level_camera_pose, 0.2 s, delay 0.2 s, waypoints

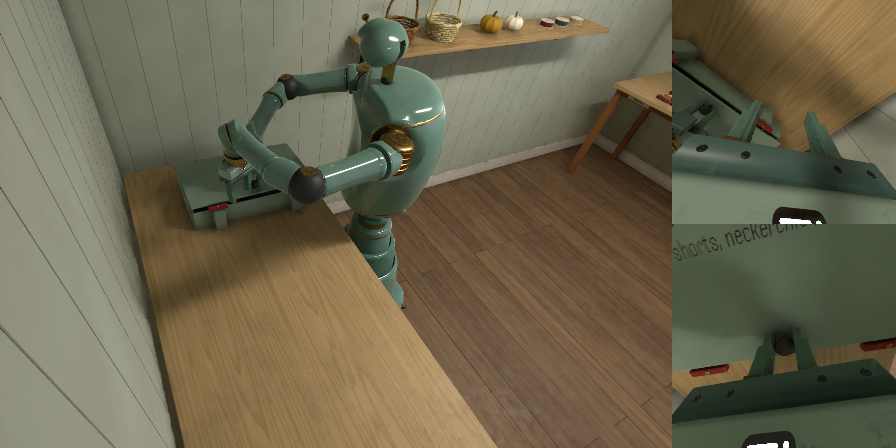R -216 972 1166, -1 100 -1, 88 1 48, 25. L -220 831 947, 0 100 0, -53 0 -85, 60. Base. Camera 1103, 7 70 71, 100 -10 0
R446743541499600499588501548025 L445708487500600500447500415060 B500500500

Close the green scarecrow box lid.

R447747540500600500588500547018
